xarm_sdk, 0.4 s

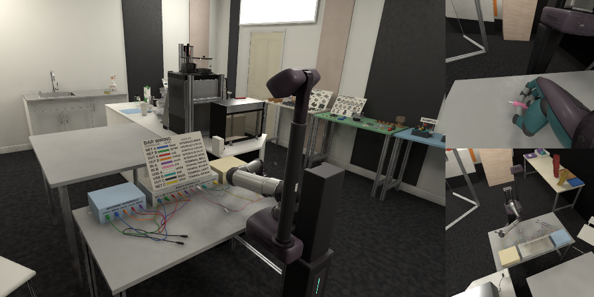R 395 -349 15, -24 -41 -88, -87 50 0, 0, tips 18 34 106, 19 55 108, 6 44 67, -10 40 59, -21 39 54. Base. Camera -609 924 901, 73 -59 -34, -62 -79 4
arm.set_servo_cartesian([395.1, -348.6, 14.6, 180.0, -28.0, -120.0])
arm.set_gripper_position(1)
arm.move_thumb(17.9, 34.4, 106.1)
arm.move_index(19.5, 55.5, 107.8)
arm.move_middle(6.4, 43.5, 67.1)
arm.move_ring(-9.7, 39.8, 59.5)
arm.move_little(-21.0, 39.1, 53.9)
base.move(0.0, 0.0, 0.0)

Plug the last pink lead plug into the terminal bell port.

arm.set_servo_cartesian([395.6, -347.8, 24.9, 179.9, -28.0, -120.0])
arm.set_gripper_position(0)
arm.move_thumb(18.9, 45.4, 101.1)
arm.move_index(21.2, 44.4, 101.1)
arm.move_middle(6.5, 44.5, 63.2)
arm.move_ring(-9.7, 41.3, 56.7)
arm.move_little(-21.0, 40.1, 51.9)
base.move(0.1, -0.1, 0.0)
